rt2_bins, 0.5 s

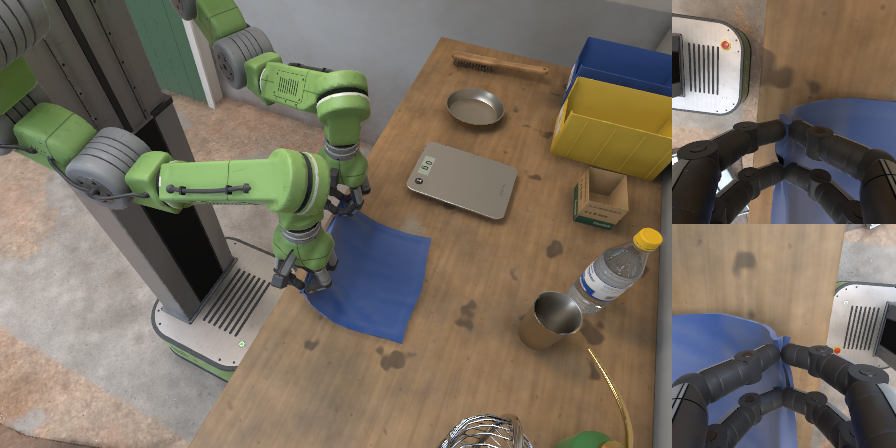R 449 -137 975, 0 1 -100, -100 -10 0, 0, tips 18 -10 144, 18 6 143, -18 4 142, -18 -6 143. L 431 38 975, 0 0 -100, 99 10 0, 0, tips 18 10 144, 18 -6 142, -18 -6 143, -18 7 143. Camera 653 -436 1626, -26 53 -81, 90 44 0

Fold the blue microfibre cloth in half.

0 178 138 141 128 128 128 254 128 128 128 128 128 128 128 128 128 128 128 128 178 138 140 128 128 128 255 128 128 128 128 128 128 128 128 128 128 128 128
